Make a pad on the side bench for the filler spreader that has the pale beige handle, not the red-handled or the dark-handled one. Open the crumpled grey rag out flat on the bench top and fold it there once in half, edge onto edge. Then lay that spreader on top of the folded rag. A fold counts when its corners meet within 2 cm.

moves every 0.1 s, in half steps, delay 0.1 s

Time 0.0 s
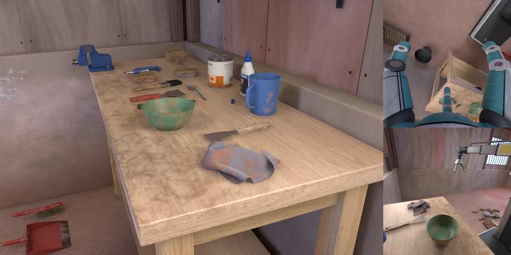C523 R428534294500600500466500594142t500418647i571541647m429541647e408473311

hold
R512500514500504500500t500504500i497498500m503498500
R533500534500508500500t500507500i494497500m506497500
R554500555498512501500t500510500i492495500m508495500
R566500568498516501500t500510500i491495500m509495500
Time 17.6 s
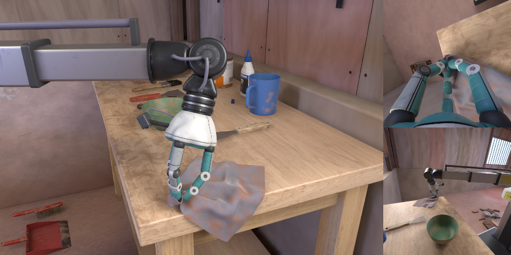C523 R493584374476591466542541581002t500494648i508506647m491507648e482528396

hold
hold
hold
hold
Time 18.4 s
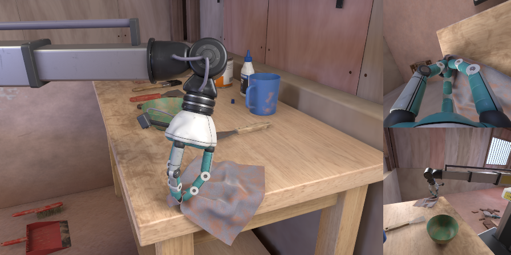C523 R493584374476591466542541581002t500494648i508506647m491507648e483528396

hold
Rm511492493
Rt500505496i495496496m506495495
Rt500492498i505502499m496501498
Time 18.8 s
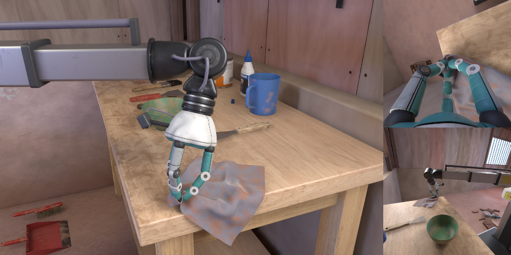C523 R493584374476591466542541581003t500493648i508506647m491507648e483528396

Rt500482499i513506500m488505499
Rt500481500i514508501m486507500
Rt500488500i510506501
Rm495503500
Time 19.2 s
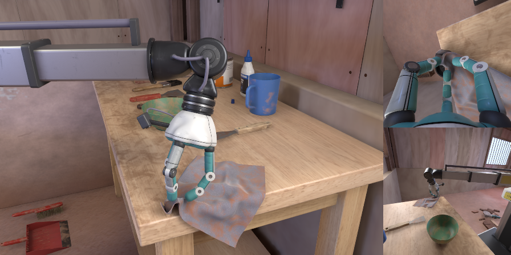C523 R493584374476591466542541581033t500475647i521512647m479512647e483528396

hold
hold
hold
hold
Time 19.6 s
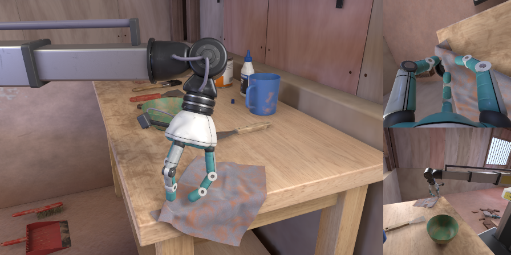C523 R493584374476591466542541581036t500474647i523513647m477513647e483528396

hold
hold
hold
R497496499490498494500
R496490500480496488500
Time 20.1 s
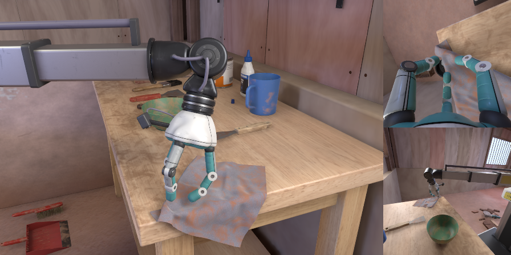C523 R493584374476591466542542581036t500474647i523513647m477513647e482528397

R494484501474492483500
R493482499473492476500
R492482498476490470500
R492482498480490465500
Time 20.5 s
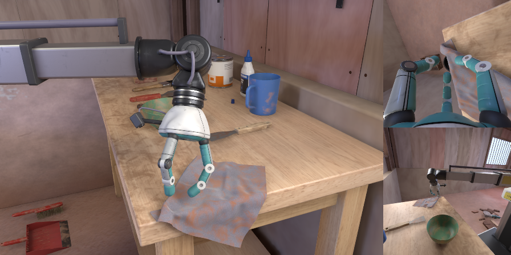C523 R492581373491585449545549574036t500474647i523513647m477513647e470528405

R492484498487490464500
R491484496493488463500
R492486493497488463500
R492486493503488461500
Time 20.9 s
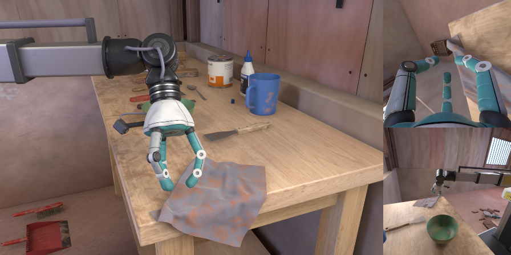C523 R491578372518580442552542574036t500474647i523513647m477513647e453528407

R493488492509486463500
R493488492512486464500
R492488491517486465500
R493488488521486468500
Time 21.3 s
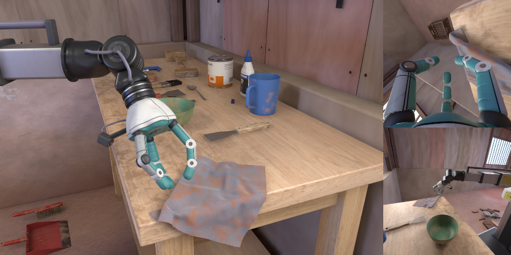C523 R491575371544575451553523582036t500474647i523513647m477513647e437528401

R495490487523486471500
R498490488526486474500
R497492486528484477500
R496490484528484480500
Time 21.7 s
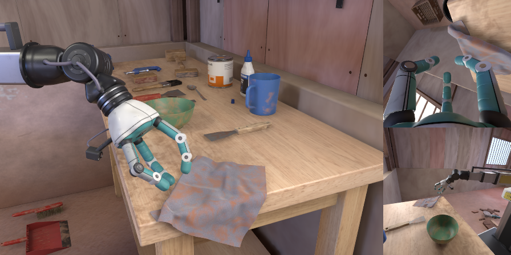C523 R490572369563572470547497588036t500474647i523513647m477513647e425528389

R496486477518490483500
R497482470508496486500
R499488478502498492500
hold
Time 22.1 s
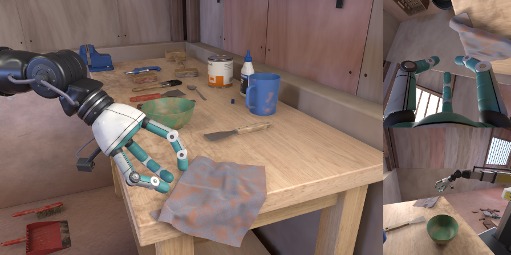C523 R490569364572567482540482590036t500474647i523513647m477513647e420528380

hold
hold
R520506519506502503500t500499500i501500500m499501500
R541514536513502507500t500496500i503502500m497502500
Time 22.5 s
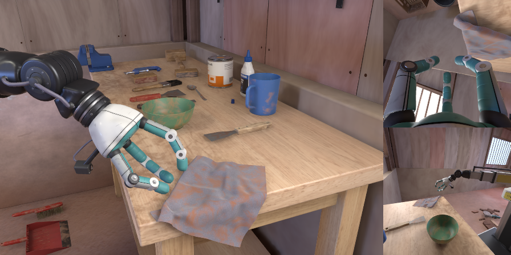C523 R490569364573566482540481590036t500474647i523513647m477513647e422528381

R561522551518504511500
R566524557519504512500
R572526563518506515500
R571524561518506515500
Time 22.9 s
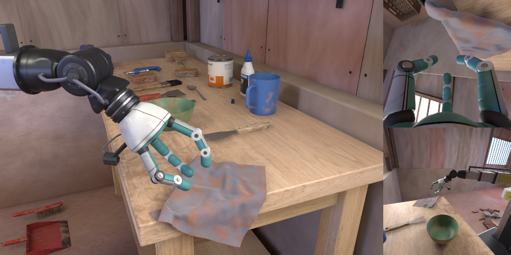C523 R503574375566574489544474586043t500470647i525515647m475515647e439528387

R557520548512504514500
R539514533506500510500
R519506517501500506500
R506502506
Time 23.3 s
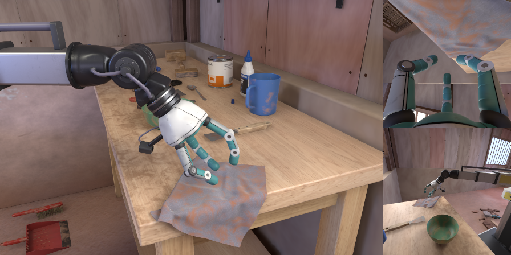C523 R513578384559580493548472583043t500470647i525515647m474515647e452528392

hold
hold
R502512499501500511500
R503526501504500523500
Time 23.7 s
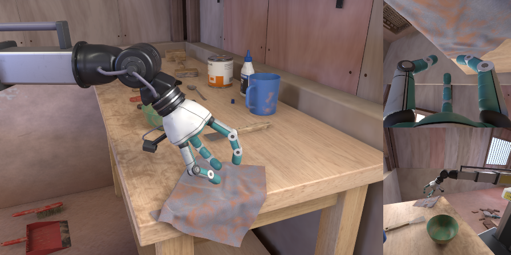C523 R513578385558581492549472583043t500470647i525515647m474515647e453528391

R504536500505500534500
R504536500504500539500
R504532500505500541500
R504528500506500543500
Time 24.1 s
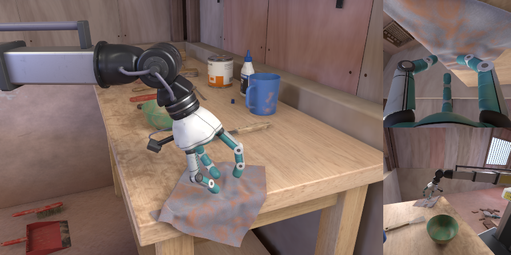C523 R514586385537593495555483582043t500470647i525515647m474515647e468528390

R503522498506500543500
R504514500505500541500
R504508500505500534500
R502502499502500524500
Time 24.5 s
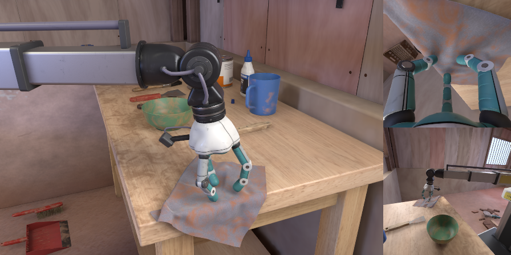C523 R514590385508600499558496582043t500470647i525515647m474515647e485528387

Ri501500500
R500500500500500504500i502499500
hold
Ri501500500
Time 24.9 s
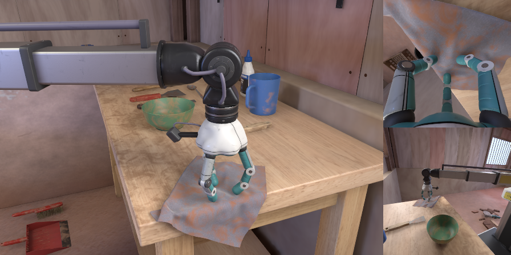C523 R513590385500600500558500581044t500470647i526515647m474515647e488528387

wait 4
R500502500
hold
Ri499500500
hold
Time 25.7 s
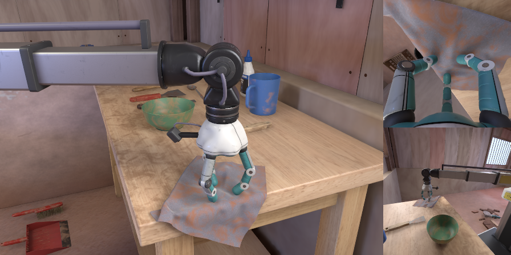C523 R513590385500600500558500582044t500470647i526515646m474515646e488529387

hold
Rm499500500
R495502507500494500500
R483502519500486500500i500501500
R469500531500476500500
R458500540500466500500i502501501m500501501
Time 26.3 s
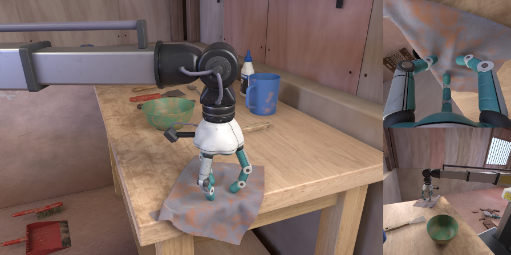C523 R510590388500600500550500587043t500470647i524515646m473514646e485529390

R450500542500460500500i502501501
R446500542500458500500i502501501m501501501
R444500539501458502500i502501501
R443500537501456502500i503501501
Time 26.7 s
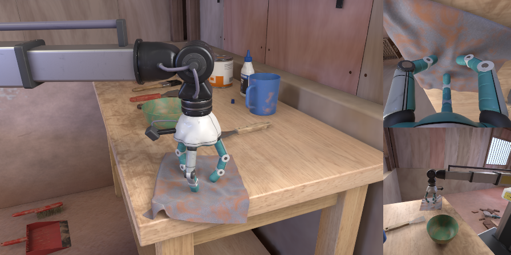C523 R500590396500600500523500597043t500470647i525515646m474514647e474529397

R441502533500454500500m501502501
R438502533498452501500
R436500529499454503500
R437500526499456503500i504501502
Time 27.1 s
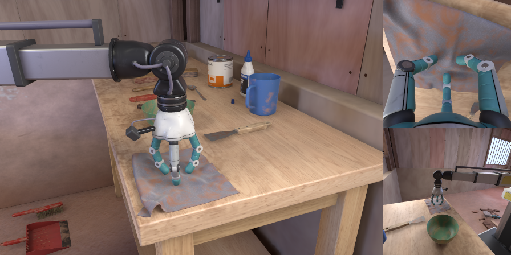C523 R487590403501600500490500599042t500470647i525515646m474514646e462529403

R435500523501460502500m500503501
R434502521501464502500i504501501m500504501
R440502516498470501500
R453500510498480501500
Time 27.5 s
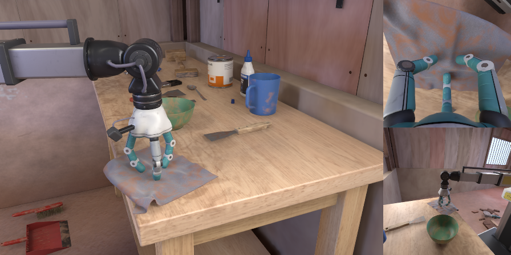C523 R474590407501600500465500594042t500470647i525514646m475514646e449529407

R469500506501488502500i505503502
R485500502
R495502498498498501500
Rm499502500
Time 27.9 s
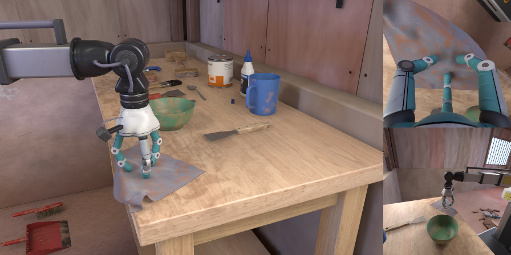C523 R470590408500600500460500592044t500470647i526515646m475516647e445529407

hold
R500500500i504503502
hold
hold
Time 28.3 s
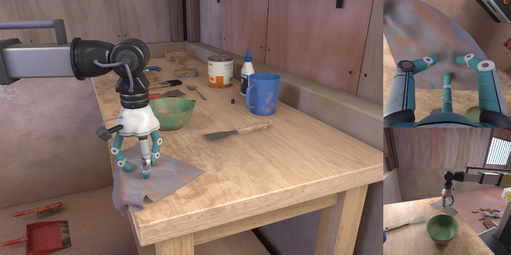C523 R470590408500600500460500592044t500470647i526515646m474516646e445529408

Rm499501501
hold
hold
Rm499500501
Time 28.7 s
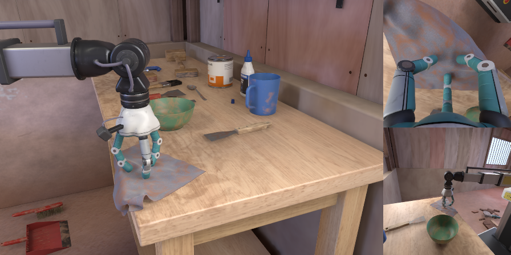C523 R470590408500600500460500592044t500470647i526515647m474516646e445529408

hold
R499502498500506500500
R500502496500518500500m499500501
R501502493500532500500
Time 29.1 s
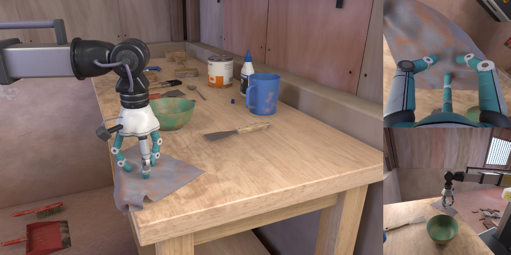C523 R470590407500600500465500594044t500470647i526514647m474517647e445529407

R503500489500544500500i503504501m499498501
R505500488497552499500m498497501
R505502488497554499500i503505501
R507502489500552500500i501504501m497498501
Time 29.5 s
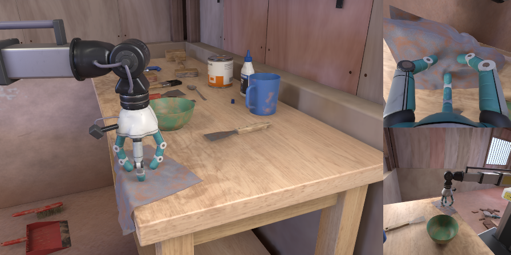C523 R471590405500600500499500600045t500470647i529515647m475516647e445529406

R520502486500544500500
R537502488499530498500i499503501
R555500496i498503501m495499501
R570502502497500499500i497502501
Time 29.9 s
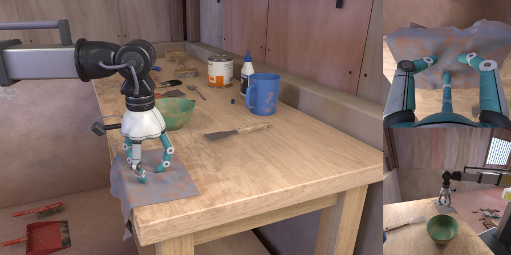C523 R477590404500600501520499598045t500470647i529517647m475513647e452529404

R576502505497494499500i497502501
R576502508499492498500i496501501m496502501
R577502510499490498500i496501501
R572502510499490498500i496501501m496503501
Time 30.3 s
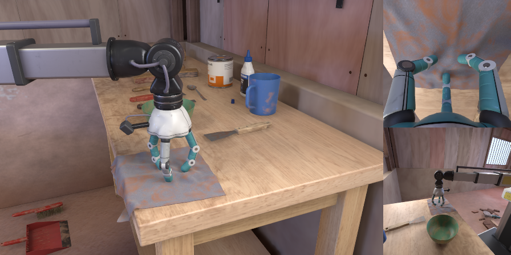C523 R491590405499600500515500599044t500470647i527516647m474513646e467529405

R557502507499492498500
R538500506m496503502
R520500503i498502501m496503502
hold
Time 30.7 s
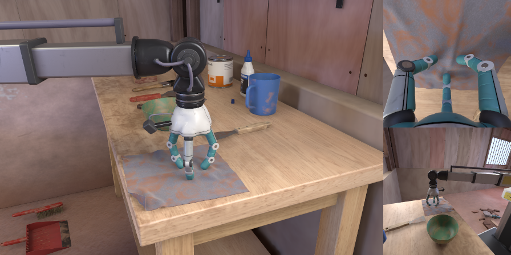C523 R499590406499600500511500599043t500470647i525515647m474514647e474529406

Rm497503501
R503502501
Ri500501500
R503498501m498502501
R503494501
Ri501500500
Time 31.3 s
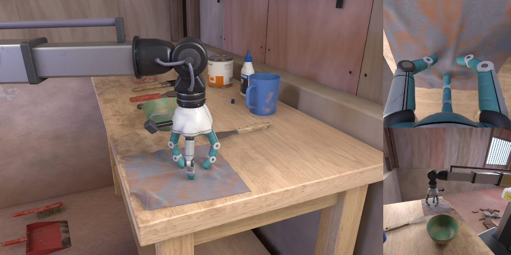C523 R500590406500600500511500599045t500470647i525516647m472516647e474528406

Ri501499500m501499500
Rm502498499
hold
Rm502499499
R500500496
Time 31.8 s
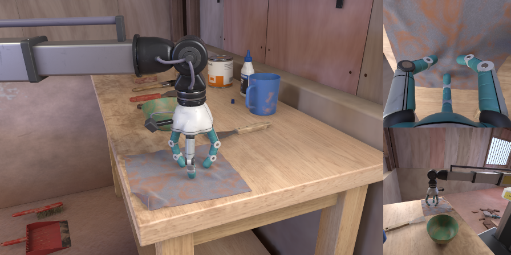C523 R500589406500600500511500599044t500470647i525516647m473515647e474528406

R495500480500512500500
R490500458500526500500
R483500441500540500500
R477500430500550500500
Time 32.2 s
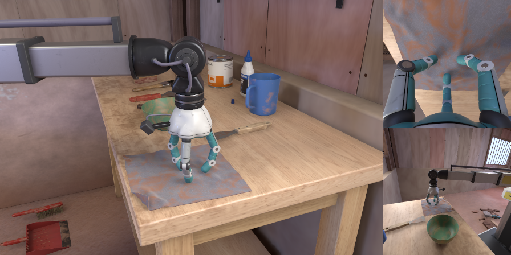C523 R498589398500600500528500596044t500470647i525516647m474515647e472528399

R472500431500558500500
R469500437500562500500
R466500448500562500500
R462500453500560500500
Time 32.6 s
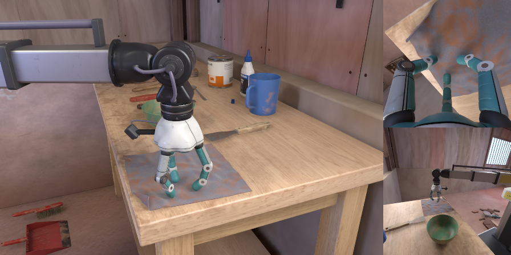C523 R491589385500600500566500575044t500470647i525516647m474515647e466528388

R452500456498552501500
R443500456498540501500
R449500467500524500500
R462500478500514500500
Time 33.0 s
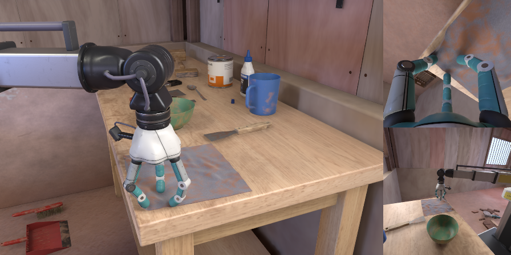C523 R481589376500600500586500552044t500470647i525516647m474515647e456528380

R482500492
hold
R500500500
hold
R500500500499500498500
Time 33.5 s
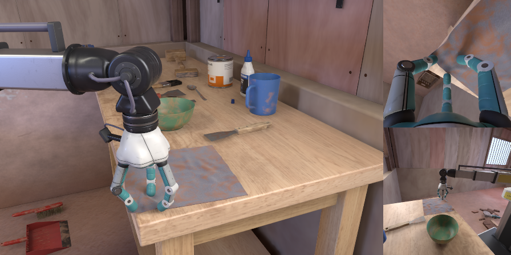C523 R478589375500600500587500549044t500470647i525516647m474515647e453528380

R499500498501500490500
R497498499503500477500
R496492500505500468500
R496488500504500463500
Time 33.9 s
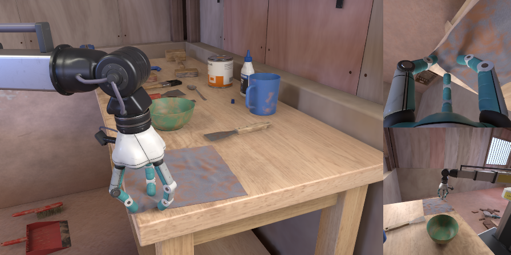C523 R478589375514599502586487549044t500470647i525515647m474515647e445528379

R496482500503500461500
R496476500505502460500
R498472504512520464500
R502472508522540469500
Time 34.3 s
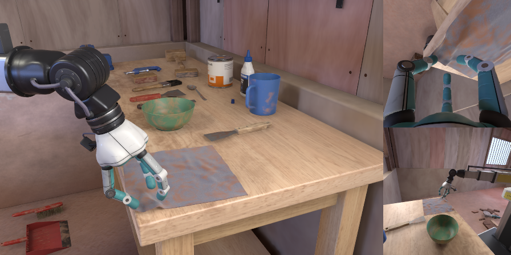C523 R478584375541591505582461543044t500470647i525515647m474515647e429528378

R507476521534558479500
R513480536542570485500
R522484554548576491500
R529486568550576495500
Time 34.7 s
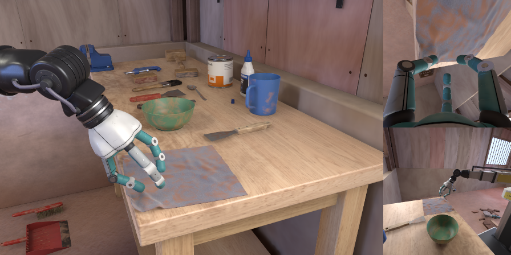C523 R481579383554584506584447488044t500470647i525515647m474515647e423528384

R535488582550572495500
R539490590549568498500
R541492596546562499500
R542494598542558501500
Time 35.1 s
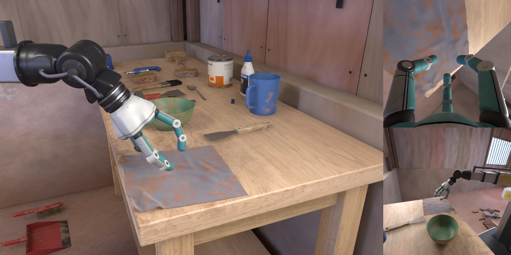C523 R490577401559581507563460434044t500470647i525515647m474515647e428528399

R542496598539552501500
R543496597538548502500
R542498598533544502500
R540498595529536502500
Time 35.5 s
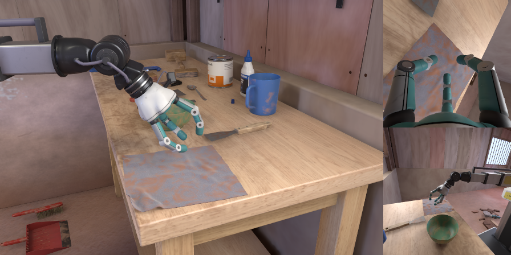C523 R499577422560580507534482408044t500470647i525515647m474515647e436528416

R532500576519522501500
R522500552
R510500526
hold
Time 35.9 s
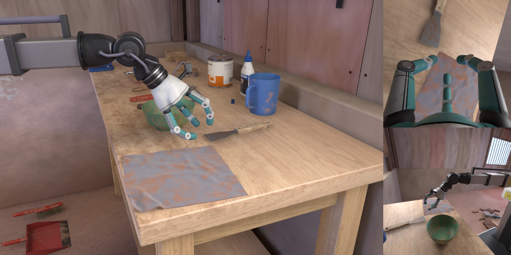C523 R504577435560580507525490404044t500470647i525515647m474515647e442528426

hold
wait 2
R502504499
R502508499
R500506500
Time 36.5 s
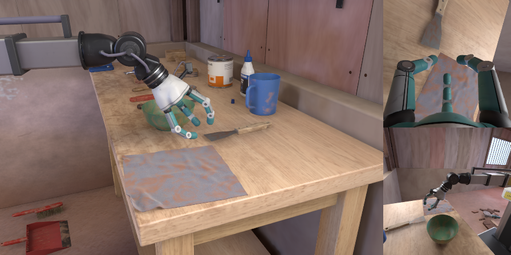C523 R504577434560579508525490404044t500470647i525515647m474515647e442529426

hold
hold
hold
R502512499499500510500
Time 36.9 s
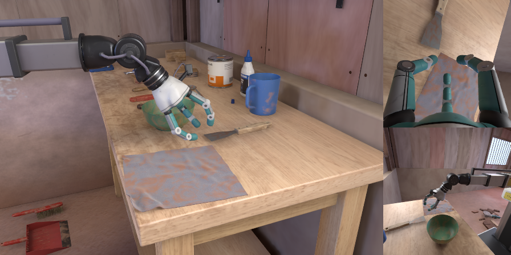C523 R504578434560579508525490404044t500470647i525515647m474515647e441529426

R502522499499500519500
R505530497500500528500
R504534495501500534500
R505532497500502537500
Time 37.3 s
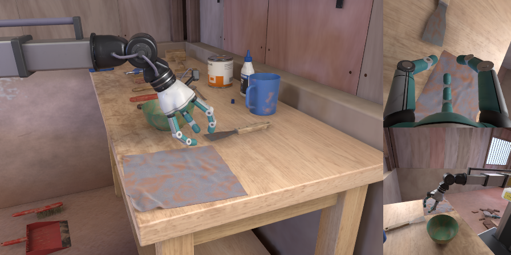C523 R504584434545589507527495404044t500470647i525515647m474515647e451529426

R505528497500502537500
R503522498500500537500
R505518497502500536500
R505514497499502535500
